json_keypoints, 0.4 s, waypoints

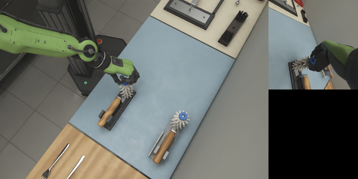R 322 -417 152, 12 -23 -97, 93 36 3, 26, tips 15 25 125, 24 66 126, 7 67 125, -10 40 66. Base. Camera 438 -731 916, -9 35 -93, 98 22 -1
{"arm": {"points": [307.7, -390.3, 268.0, 300.7, -425.8, 151.2, 344.0, -408.8, 152.8], "thumb": [14.9, 25.4, 124.5], "index": [24.0, 66.5, 125.7], "middle": [6.6, 67.3, 125.4], "ring": [-9.8, 40.1, 65.6]}, "base": [0.0, 0.0, 0.000]}

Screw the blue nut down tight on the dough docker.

{"arm": {"points": [313.3, -392.4, 270.1, 308.9, -419.2, 152.4, 336.0, -415.4, 153.7], "thumb": [15.8, 39.0, 121.4], "index": [22.9, 58.4, 123.5], "middle": [5.6, 60.4, 123.2], "ring": [-9.8, 40.6, 63.1]}, "base": [-0.1, 0.0, 0.000]}
